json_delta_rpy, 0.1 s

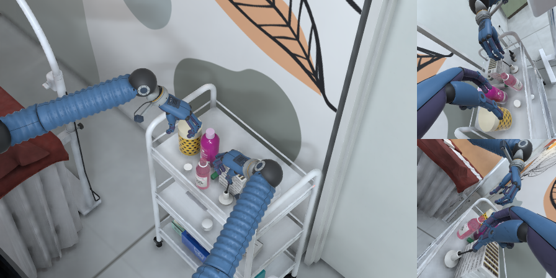R 879 -82 872, 5 30 -95, 6 95 30, 29, tips 15 20 144, 23 64 142, 6 63 142, -9 32 70. L 868 120 929, 6 0 -100, -57 82 -3, 54, tips 15 -7 144, 24 -76 142, 6 -76 142, -9 -31 71. Camera -32 -867 2623, 44 42 -79, 70 -72 1

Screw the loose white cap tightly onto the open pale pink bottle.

{"right": {"position": {"x": -2.6, "y": 0.1, "z": 3.1}, "rotation": {"roll": -0.1, "pitch": -0.1, "yaw": -3.7}, "grip": 0.27}, "left": {"position": {"x": 0.0, "y": -0.3, "z": 0.0}}}
